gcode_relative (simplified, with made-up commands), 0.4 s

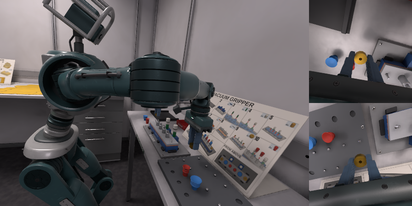R 468 -296 75, 0 0 -100, 1 100 0, 26. L 458 112 59, 0 1 -100, 6 -100 -1, 27. Base. Camera 149 -727 345, 31 92 -24, 95 -29 10

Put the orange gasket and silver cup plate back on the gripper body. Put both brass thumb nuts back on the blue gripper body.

T1 G91 G1 X-37.9 Y75.2 Z3.6 A0.2 B0.2 C31.2 S17.4
T2 G91 G1 X-21.9 Y-50.8 Z18.9 A0.0 B-0.1 C43.6 S16.7
